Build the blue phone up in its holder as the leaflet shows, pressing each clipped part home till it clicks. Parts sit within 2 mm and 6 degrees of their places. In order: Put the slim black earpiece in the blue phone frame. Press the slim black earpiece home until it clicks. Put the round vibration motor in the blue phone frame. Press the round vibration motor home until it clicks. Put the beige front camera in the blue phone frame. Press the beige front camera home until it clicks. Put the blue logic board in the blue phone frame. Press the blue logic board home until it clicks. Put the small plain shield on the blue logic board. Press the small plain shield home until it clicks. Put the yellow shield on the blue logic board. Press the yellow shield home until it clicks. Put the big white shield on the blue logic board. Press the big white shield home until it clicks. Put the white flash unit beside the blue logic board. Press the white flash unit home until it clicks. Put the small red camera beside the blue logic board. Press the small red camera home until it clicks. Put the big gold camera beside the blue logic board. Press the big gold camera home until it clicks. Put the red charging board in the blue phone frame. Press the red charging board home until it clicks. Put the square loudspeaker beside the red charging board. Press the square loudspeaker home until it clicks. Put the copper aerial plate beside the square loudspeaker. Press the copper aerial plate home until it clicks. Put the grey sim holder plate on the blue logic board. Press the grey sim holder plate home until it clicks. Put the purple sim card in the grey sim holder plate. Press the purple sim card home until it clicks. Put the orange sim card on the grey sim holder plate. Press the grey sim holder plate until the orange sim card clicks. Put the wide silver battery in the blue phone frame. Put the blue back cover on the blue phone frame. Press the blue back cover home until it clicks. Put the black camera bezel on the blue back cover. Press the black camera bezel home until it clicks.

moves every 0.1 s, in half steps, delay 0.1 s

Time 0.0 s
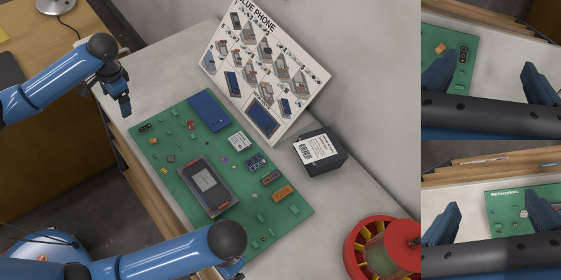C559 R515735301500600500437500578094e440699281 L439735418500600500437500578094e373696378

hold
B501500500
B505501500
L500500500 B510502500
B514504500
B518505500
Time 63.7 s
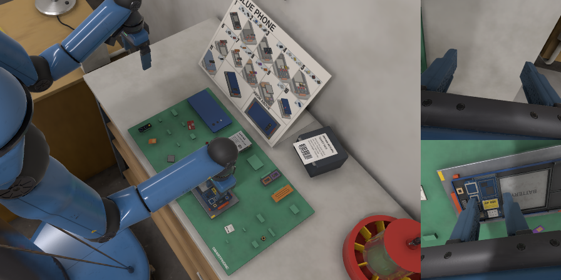C559 R514758360500600500442500581025e446707319 L450735464501600501437500577094e390702416

R500492500
hold
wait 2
R500500500500500500475
hold
hold
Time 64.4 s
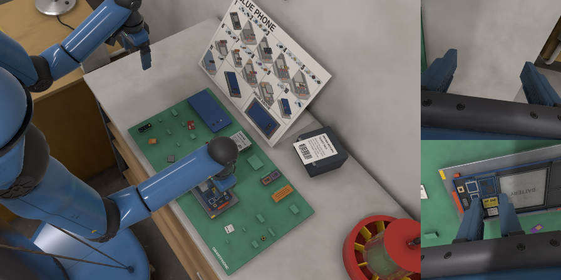C559 R514757360500600500442500581025e446707319 L450735464501600501437500577094e390702416

hold
hold
hold
R497500497
R493500496
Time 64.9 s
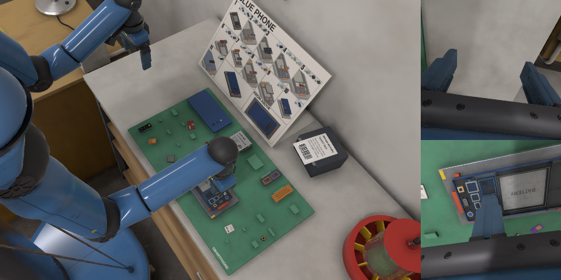C559 R514757360500600500442500581000e446707319 L450735464501600501437500577094e390702416

R493500496
R497504497
R499508498
R500512500
R500512500
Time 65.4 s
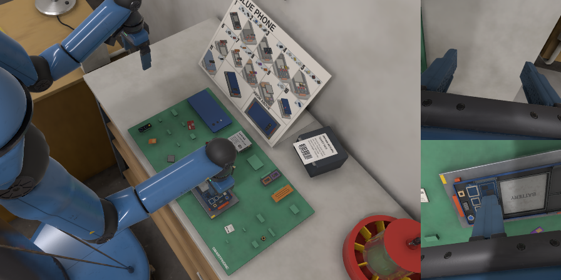C559 R513757359500600500442500581000e445707319 L450735464501600501437500577094e390702416

hold
hold
hold
R500500500500500500528
R501490496
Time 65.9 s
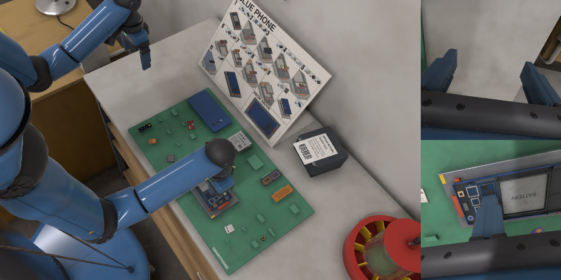C559 R513758359500600500442500581000e445707319 L450735464501600501437500577094e390702416

R506488483500504502500
R515492464500508500500
R525496446500510500500
R531500431500514500500
R535500424498514500500
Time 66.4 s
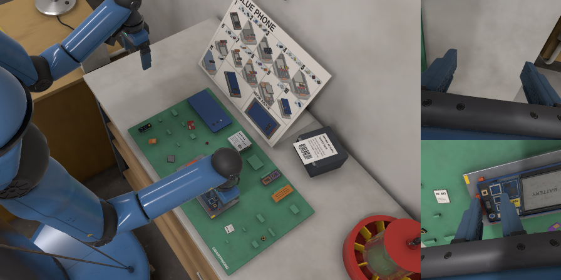C559 R518756350500600500447499585028e445707317 L450735464501600501437500577094e390702416

R534502426498514500500
R528512441500512500500
R518522457500508500500
R509518478
R501510494498502500500
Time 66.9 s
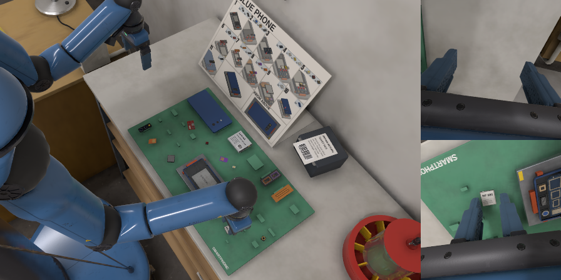C559 R525759334499600501457499590028e447707315 L450735464501600501437500577094e390702416

hold
hold
hold
R500510500
R500518500
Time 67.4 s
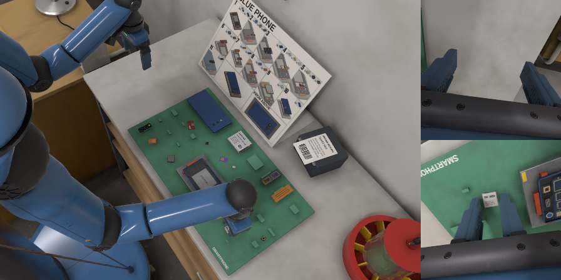C559 R525761334500600500457500590028e447707315 L450735464501600501437500577094e390702416

R498516500
R500510500
R500506500
hold
hold
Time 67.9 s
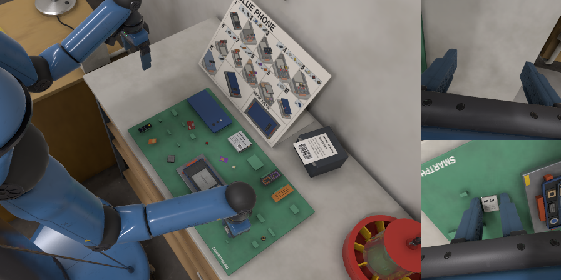C559 R525763334500600500457500590028e447707315 L450735464501600501437500577094e390702416

hold
R500502500500500500495
hold
hold
R500502500500500500505
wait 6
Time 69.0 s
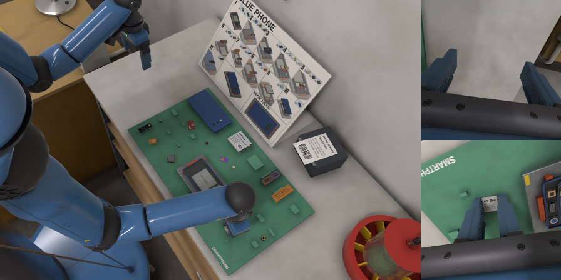C559 R525763334500600500457500590023e447707315 L450735464501600501437500577094e390702416

hold
R500502500500500500496
hold
hold
R500502500500500500506
R500502500500500500507
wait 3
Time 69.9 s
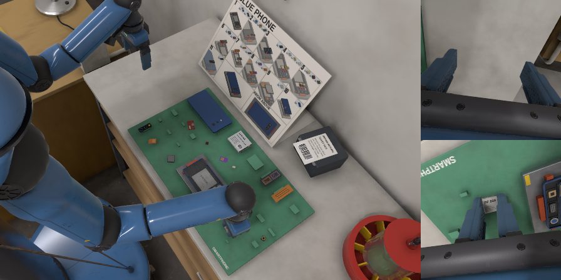C559 R525763333500600500457500590021e447707315 L450735464501600501437500577094e390702416

hold
hold
R500496500
R498486501
R490468514500496500500
R480456532500492500500
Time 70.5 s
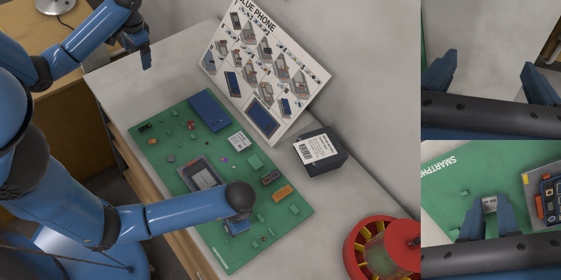C559 R524760335500600500456500590021e447707315 L450735464501600501437500577094e390702416

R466468549500490502500
R457486562500486502500
R455494567500484500500
R458500566502486500500
R465502553502490500500
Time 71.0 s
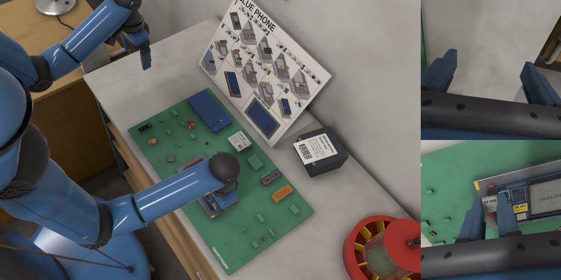C559 R513755351500600499445501584021e442707316 L450735464501600501437500577094e390702416

R474504539502492500500
R487502520
R497500505
R500500500
hold
hold
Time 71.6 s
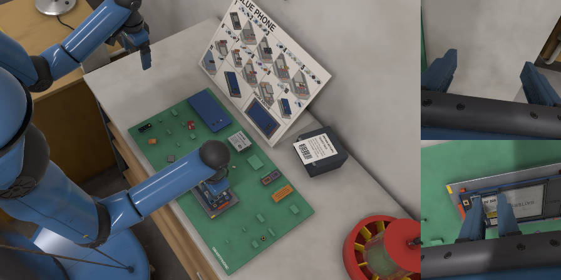C559 R510756357500600500442500582021e441707316 L450735464501600501437500577094e390702416

hold
R500504500
R500508500
R500508500
R500506500
hold
